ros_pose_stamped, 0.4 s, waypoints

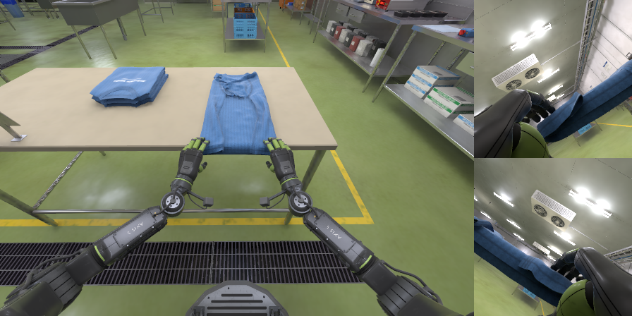R 574 -117 777, 86 23 -46, 45 12 89, 70, tips 15 6 125, 21 91 126, 4 90 125, -12 89 122, -28 90 109. L 573 118 778, 86 -23 -46, -45 12 -89, 74, tips 15 -3 124, 21 -91 125, 4 -92 125, -12 -92 122, -27 -92 108. Base. Head 0 47. Camera 101 0 1261, 68 0 -73, 0 -100 0
right_pose: {position: {x: 0.5742, y: -0.1166, z: 0.7773}, orientation: {x: 0.520, y: 0.679, z: 0.410, w: 0.317}}
right_gripper: {position: 0.0701}
right_thumb: {thumb_x: 0.0151, thumb_y: 0.0058, thumb_z: 0.1251}
right_index: {index_x: 0.0209, index_y: 0.0913, index_z: 0.1260}
right_middle: {middle_x: 0.0042, middle_y: 0.0904, middle_z: 0.1253}
right_ring: {ring_x: -0.0122, ring_y: 0.0891, ring_z: 0.1217}
right_little: {little_x: -0.0279, little_y: 0.0904, little_z: 0.1087}
left_pose: {position: {x: 0.5730, y: 0.1176, z: 0.7781}, orientation: {x: -0.520, y: 0.679, z: -0.413, w: 0.315}}
left_gripper: {position: 0.0740}
left_thumb: {thumb_x: 0.0148, thumb_y: -0.0025, thumb_z: 0.1244}
left_index: {index_x: 0.0210, index_y: -0.0912, index_z: 0.1254}
left_middle: {middle_x: 0.0040, middle_y: -0.0917, middle_z: 0.1254}
left_ring: {ring_x: -0.0125, ring_y: -0.0917, ring_z: 0.1220}
left_little: {little_x: -0.0274, little_y: -0.0922, little_z: 0.1082}
base: {forward: 0.0000, left: 0.0000, turn_left: 0.000}
head: {pan: -0.001, tilt: 0.821}

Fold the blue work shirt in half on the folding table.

right_pose: {position: {x: 0.5738, y: -0.1165, z: 0.7792}, orientation: {x: 0.520, y: 0.679, z: 0.410, w: 0.317}}
right_gripper: {position: 0.0718}
right_thumb: {thumb_x: 0.0150, thumb_y: 0.0029, thumb_z: 0.1236}
right_index: {index_x: 0.0210, index_y: 0.0915, index_z: 0.1256}
right_middle: {middle_x: 0.0042, middle_y: 0.0903, middle_z: 0.1253}
right_ring: {ring_x: -0.0123, ring_y: 0.0904, ring_z: 0.1217}
right_little: {little_x: -0.0278, little_y: 0.0893, little_z: 0.1091}
left_pose: {position: {x: 0.5737, y: 0.1165, z: 0.7801}, orientation: {x: -0.520, y: 0.679, z: -0.413, w: 0.315}}
left_gripper: {position: 0.0689}
left_thumb: {thumb_x: 0.0148, thumb_y: -0.0051, thumb_z: 0.1241}
left_index: {index_x: 0.0210, index_y: -0.0902, index_z: 0.1254}
left_middle: {middle_x: 0.0040, middle_y: -0.0907, middle_z: 0.1254}
left_ring: {ring_x: -0.0125, ring_y: -0.0911, ring_z: 0.1220}
left_little: {little_x: -0.0274, little_y: -0.0883, little_z: 0.1097}
base: {forward: 0.0001, left: 0.0000, turn_left: 0.000}
